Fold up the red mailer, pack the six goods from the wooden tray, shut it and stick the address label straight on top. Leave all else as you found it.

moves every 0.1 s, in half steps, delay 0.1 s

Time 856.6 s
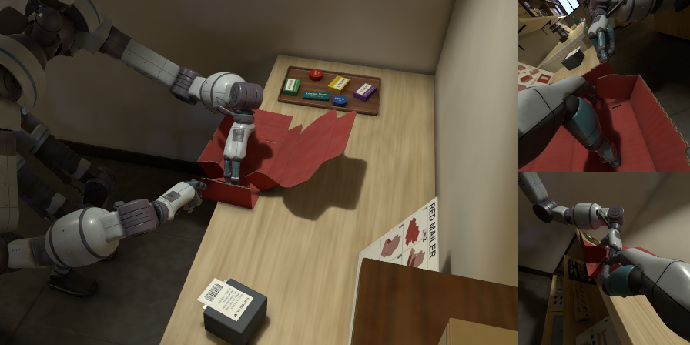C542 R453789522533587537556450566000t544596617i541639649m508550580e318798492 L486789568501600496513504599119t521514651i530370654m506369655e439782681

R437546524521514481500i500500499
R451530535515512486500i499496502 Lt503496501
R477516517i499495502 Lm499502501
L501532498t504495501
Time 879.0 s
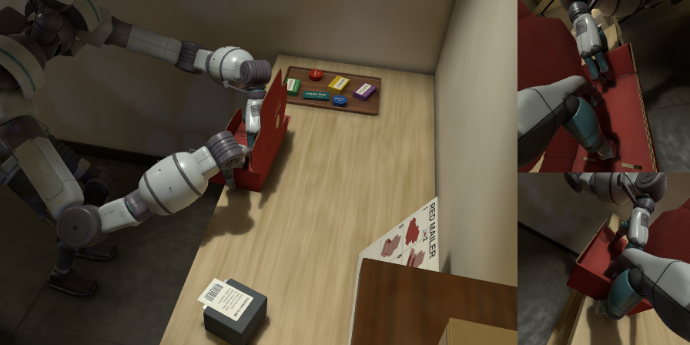C542 R486787561502600503533496594039t522530653i530589654m506591654e385778500 L501788599502600499487501599100t521502653i530382655m506383654e440770713

Rt500503500i500496500m500497500
Rt500504499i500495499m500497499
Rt500506499i500494499m500496499
R504502495503500500500t500506499i500494499
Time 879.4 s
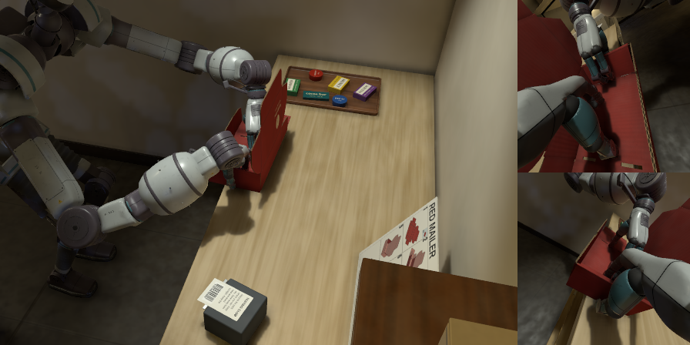C542 R487788561502600503533496594033t522533652i530586654m506588654e385778500 L501788599502600499487502599100t521502653i530382655m506383655e440770713

R502500494t500506499i500494499m500497500 Lm500494501
R502500494506500500500t500507499i500494499m500497500
R504500495t501507499i500493499m500496500 Lm499494501
R502502494504500498500t501508498i500493498
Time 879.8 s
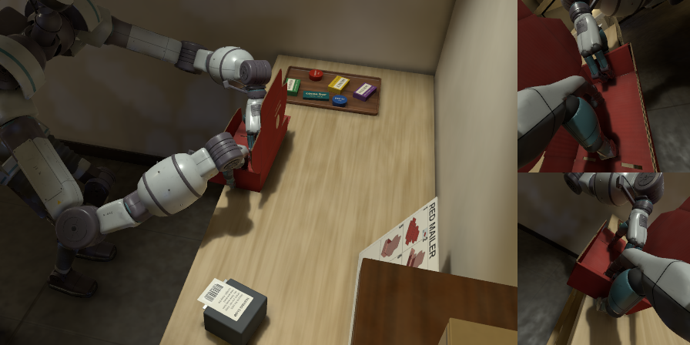C542 R486787560502600506533493594027t522537652i530583654m506585654e384779499 L501788599502600499487502599100t521502653i530382655m506382655e440770713

R502500494504500498500t501509498i500491498m500495499
R502500494506500500500t501510498i500490498m500495499 Lt503499501m499494501
R502498494506500500500t501510498m500494499
R502498494504500498500t501512497i499489497m500494498
